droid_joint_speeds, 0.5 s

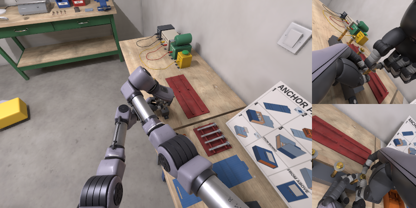R joints 63 -18 31 -44 -108 105, 656 -186 897, 0 -1 -100, -12 -99 1, 5, tips 16 32 108, 22 60 110, 5 45 63, -12 43 56, -28 40 51. L joints 52 -19 33 72 -51 -4, 660 -187 871, -25 -96 -16, -97 25 0, 2, tips 15 -39 124, 21 -55 125, 5 -57 126, -12 -43 56, -28 -40 51. Torso joints 350. Base. Head -16 52. Camera 233 -22 1457, 60 -17 -78, -27 -96 0

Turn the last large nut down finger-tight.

[-0.21, -0.02, 0.41, -0.14, 0.11, -0.48, 0.90, 0.000, 0.000, 0.002, 0.001, 0.003, -0.002, 0.000, -0.002, 0.023, 0.000, -0.004, 0.019, 0.000, -0.004, 0.015, -0.01, 0.00, 0.02, -0.01, 0.00, 0.01, 1.00, 0.000, 0.000, 0.000, 0.000, 0.000, 0.000, 0.000, 0.000, 0.000, 0.000, 0.000, 0.000, 0.000, 0.000, 0.000, 0.000, 0.000, 0.000, 0.000, 0.00, 0.00]
